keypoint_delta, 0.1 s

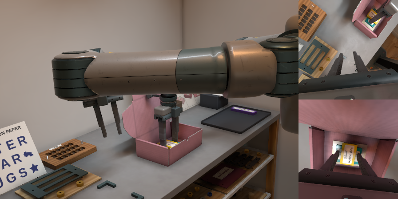R 57 609 1349, 0 100 0, 63 0 78, 69. L -145 465 1140, 14 98 16, 98 -15 9, 40. Base. Camera 646, -1 30 95, 100 4 0

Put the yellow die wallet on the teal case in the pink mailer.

R501486500502499504497499497 L500500500500500500500500500 B500500500
